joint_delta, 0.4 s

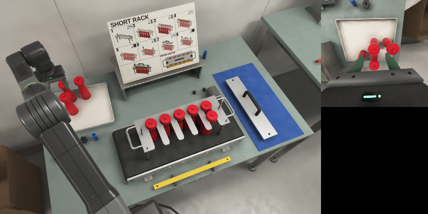R joints -7 65 35 0 80 17, 778 20 211, -1 0 -100, 17 99 0, 64. Torso joints 467. Base. Camera 40 -63 1082, 42 -26 -87, -51 -86 1

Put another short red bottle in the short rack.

R500523524501450500500 B500500500
